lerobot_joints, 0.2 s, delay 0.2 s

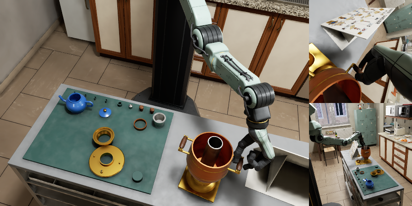R joints -37 61 43 0 -77 -61, 731 465 230, 40 -36 -84, 7 93 -36, 10, tips 19 36 148, 21 78 150, 8 53 85, -13 48 79. Torso joints 691. Base. Camera 1274 299 1093, -61 -18 -77, -33 94 4
{"j1.pos": -37.4, "j2.pos": 61.4, "j3.pos": 43.3, "j4.pos": -0.3, "j5.pos": -77.5, "j6.pos": -60.7, "grip.pos": 9, "thumb_x.pos": 19.1, "thumb_y.pos": 35.9, "thumb_z.pos": 148.2, "index_x.pos": 20.6, "index_y.pos": 77.7, "index_z.pos": 149.6, "middle_x.pos": 8.3, "middle_y.pos": 53.2, "middle_z.pos": 85.2, "ring_x.pos": -13.4, "ring_y.pos": 48.4, "ring_z.pos": 78.9, "t1.pos": 691.0, "forward.pos": 0.0, "left.pos": 0.0, "turn_left.pos": 0.0}

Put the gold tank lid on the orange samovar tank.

{"j1.pos": -37.5, "j2.pos": 62.1, "j3.pos": 43.7, "j4.pos": -0.3, "j5.pos": -78.6, "j6.pos": -60.6, "grip.pos": 9, "thumb_x.pos": 19.1, "thumb_y.pos": 34.9, "thumb_z.pos": 148.2, "index_x.pos": 20.5, "index_y.pos": 77.3, "index_z.pos": 149.6, "middle_x.pos": 8.3, "middle_y.pos": 53.1, "middle_z.pos": 89.0, "ring_x.pos": -13.4, "ring_y.pos": 48.8, "ring_z.pos": 79.9, "t1.pos": 691.0, "forward.pos": 0.0, "left.pos": 0.0, "turn_left.pos": 0.0}
